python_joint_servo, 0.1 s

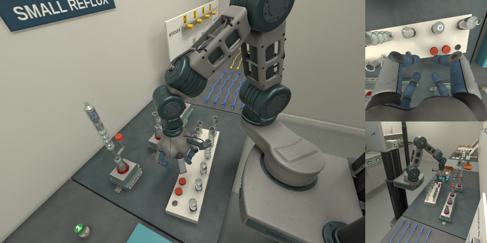R joints 43 -90 11 126 0 44 2, 393 106 112, 0 -1 -100, 71 70 -1, 48, tips 0 -33 158, 33 0 157, 0 33 158, -34 0 157. Torso joints 592. Base. Camera 193 390 604, 38 -65 -66, -89 -45 -7
arm.servo_j([0.758, -1.563, 0.185, 2.191, 0.002, 0.773, 0.028])
arm.gripper.move(0.048)
arm.move_thumb(0.000, -0.033, 0.158)
arm.move_index(0.033, 0.000, 0.157)
arm.move_middle(0.000, 0.033, 0.158)
arm.move_ring(-0.034, 0.000, 0.157)
torso.move(0.592)
base.move(0.000, 0.000, 0.000)

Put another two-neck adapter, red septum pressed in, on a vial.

arm.servo_j([0.822, -1.697, 0.280, 2.164, -0.004, 0.696, -0.028])
arm.move_thumb(0.000, -0.034, 0.157)
arm.move_index(0.034, 0.000, 0.157)
arm.move_middle(0.000, 0.034, 0.157)
torso.move(0.593)
